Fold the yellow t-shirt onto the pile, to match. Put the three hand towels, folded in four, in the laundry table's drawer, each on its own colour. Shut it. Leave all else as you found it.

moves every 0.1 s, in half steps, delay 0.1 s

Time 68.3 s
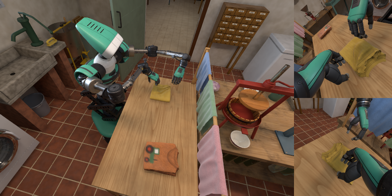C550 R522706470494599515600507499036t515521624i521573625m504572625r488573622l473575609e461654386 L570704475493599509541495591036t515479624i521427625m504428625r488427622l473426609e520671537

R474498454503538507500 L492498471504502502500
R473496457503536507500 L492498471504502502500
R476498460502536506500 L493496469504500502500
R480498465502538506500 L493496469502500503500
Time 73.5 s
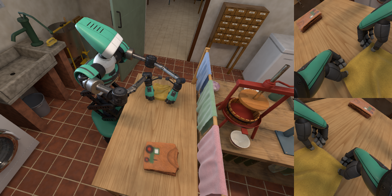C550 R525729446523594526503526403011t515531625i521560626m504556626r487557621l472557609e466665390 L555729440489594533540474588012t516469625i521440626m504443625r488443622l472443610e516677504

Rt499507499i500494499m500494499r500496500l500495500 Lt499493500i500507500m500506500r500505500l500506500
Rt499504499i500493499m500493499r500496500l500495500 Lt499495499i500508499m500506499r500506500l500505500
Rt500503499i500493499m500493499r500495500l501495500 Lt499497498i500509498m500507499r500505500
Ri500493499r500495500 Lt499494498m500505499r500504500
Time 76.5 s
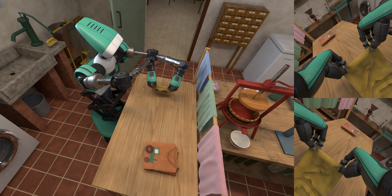C550 R526700453517598499504499400003t517534625i520552626m509552628r487548622l473549609e470647409 L557701447482598505539502592001t517463625i524447626m503447627r487452622l472451610e521671523

R500456503490496500500e492468519 L501456507491498502500
R500468503e492470516 L499470506493498501500
L498484501
hold
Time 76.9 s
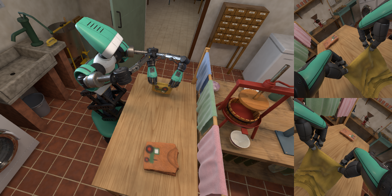C550 R526692453517598493506492400003t517535625i521553626m509552628r487548622l473549609e469641413 L557692449482598499538508592001t517463625i524447626m503447627r487452622l472451610e521669525

hold
hold
hold
hold
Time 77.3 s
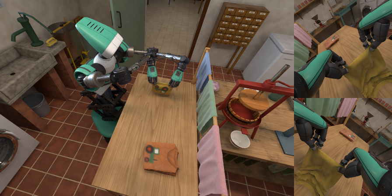C550 R526692453516598493506492400003t517535625i521553626m509552628r487548622l473549609e469641413 L557692449482598499537508592001t517463625i524447626m503447627r487452622l472451610e521669526

hold
hold
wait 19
R499482498496498501500 L501482502496498501500
R500466497493496501500e489470512 L501464502494496502500
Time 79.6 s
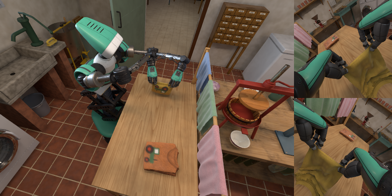C550 R526692453516598493506492400003t517535625i521553626m509552628r487548622l473549609e469641413 L557692449481598499537508592001t517463625i524447626m503447627r487452622l472451610e521669525

R501454494491494502500e483460511 L501454502491494502500
R501454492491494502500e483464508 L501454502491492502500
R501454489491492502500e484470502 L503454500491490502500
R500456487493490501500t502535484e486474498 L503456498493490501500
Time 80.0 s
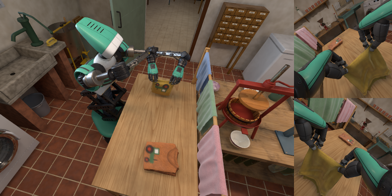C550 R526683452516598488510486401003t517535625i521553626m509552628r487548622l473549609e466635415 L557683449480598492533514593001t517463625i524447626m503447627r487452622l472451610e521667527

R500458484493488501500e483474491 L502458496493490501500
R502458483492488499500e485478491 L502458496492488499500
R502464483490488500500e484480490 L503464498490488500500
R502468483492488499500 L503468498491486502500
